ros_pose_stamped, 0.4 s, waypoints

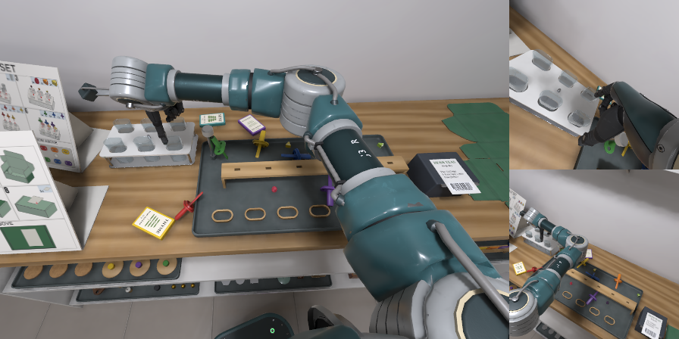R 654 33 1022, -1 0 -100, 96 -29 -1, 63, tips 15 -5 125, 18 100 126, 5 47 94, -10 40 66, -22 39 59. Base. Head -21 53. Camera 125 -28 1449, 56 -21 -80, -35 -94 0
pose: {position: {x: 0.6540, y: 0.0327, z: 1.0218}, orientation: {x: -0.802, y: -0.597, z: 0.005, w: 0.002}}
gripper: {position: 0.0629}
thumb: {thumb_x: 0.0147, thumb_y: -0.0045, thumb_z: 0.1247}
index: {index_x: 0.0180, index_y: 0.1000, index_z: 0.1257}
middle: {middle_x: 0.0051, middle_y: 0.0467, middle_z: 0.0943}
ring: {ring_x: -0.0100, ring_y: 0.0399, ring_z: 0.0657}
little: {little_x: -0.0216, little_y: 0.0391, little_z: 0.0591}
base: {forward: 0.0000, left: 0.0000, turn_left: 0.000}
head: {pan: -0.359, tilt: 0.920}

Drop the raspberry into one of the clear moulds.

pose: {position: {x: 0.6541, y: 0.0327, z: 1.0217}, orientation: {x: -0.802, y: -0.597, z: 0.005, w: 0.002}}
gripper: {position: 0.0713}
thumb: {thumb_x: 0.0147, thumb_y: -0.0120, thumb_z: 0.1233}
index: {index_x: 0.0154, index_y: 0.1054, index_z: 0.1239}
middle: {middle_x: 0.0065, middle_y: 0.0436, middle_z: 0.0755}
ring: {ring_x: -0.0100, ring_y: 0.0399, ring_z: 0.0659}
little: {little_x: -0.0214, little_y: 0.0391, little_z: 0.0590}
base: {forward: 0.0000, left: 0.0001, turn_left: 0.000}
